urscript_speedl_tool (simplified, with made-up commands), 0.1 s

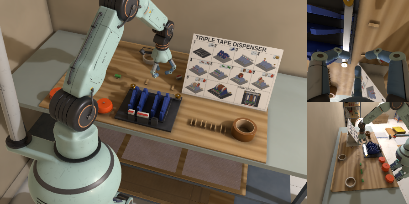R 65 910 1153, 0 100 0, 60 0 80, 40, tips 0 -28 132, 24 14 133, -24 14 133. Base. Camera 1035, 2 69 72, 100 -3 0

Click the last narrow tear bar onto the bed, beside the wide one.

speedl(in_tool([0.005, 0.066, 0.018, 0.01, -0.01, -0.71]), a=5)
rq_move(183)
set_thumb([0.000, 0.000, 0.000])
set_index([0.000, 0.000, 0.000])
set_middle([0.000, 0.000, 0.000])
set_base([0.000, 0.000, 0.00])
